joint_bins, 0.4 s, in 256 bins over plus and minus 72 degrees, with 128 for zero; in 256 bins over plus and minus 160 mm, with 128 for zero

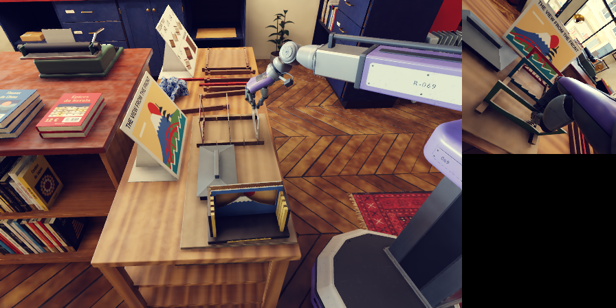R joints 60 83 111 26 -54 -55, 467 -545 129, -3 -10 -99, 96 -28 0, 0, tips 15 40 122, 21 53 121, 4 54 123, -13 55 120, -28 52 107. Torso joints 682. Base. Camera 781 266 680, -19 -71 -68, -96 27 -1

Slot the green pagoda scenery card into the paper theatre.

128 129 128 128 127 129 1 127 126 129 128 129 128 128 128 128 128 128 128 128 128 128 128 128 128 128
